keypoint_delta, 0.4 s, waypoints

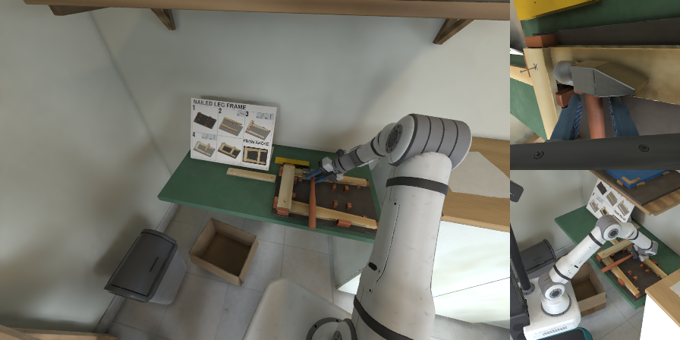R 259 649 549, -63 77 14, 75 64 -17, 31. Base. Head 29 47. Camera 1508, 0 73 68, 100 0 0

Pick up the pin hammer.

R500500500523521495477481505 B500500500 E501500
